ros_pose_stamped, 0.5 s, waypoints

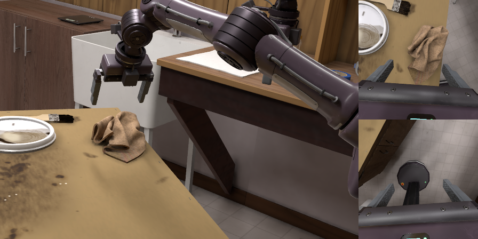R 359 -111 1165, 0 0 -100, 0 -100 0, 110. L 702 6 1058, 30 -28 -91, -67 -74 0, 110. Camera 105 1173 1492, 33 -88 -34, -92 -38 11
right_pose: {position: {x: 0.3593, y: -0.1106, z: 1.1652}, orientation: {x: -1.000, y: 0.000, z: 0.001, w: 0.001}}
right_gripper: {position: 0.1100}
left_pose: {position: {x: 0.7020, y: 0.0065, z: 1.0583}, orientation: {x: 0.912, y: -0.353, z: 0.196, w: 0.078}}
left_gripper: {position: 0.1100}

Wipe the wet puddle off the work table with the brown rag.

right_pose: {position: {x: 0.3591, y: -0.1094, z: 1.1654}, orientation: {x: -1.000, y: 0.001, z: 0.000, w: 0.001}}
left_pose: {position: {x: 0.6420, y: 0.0556, z: 1.1052}, orientation: {x: 0.912, y: -0.353, z: 0.193, w: 0.079}}
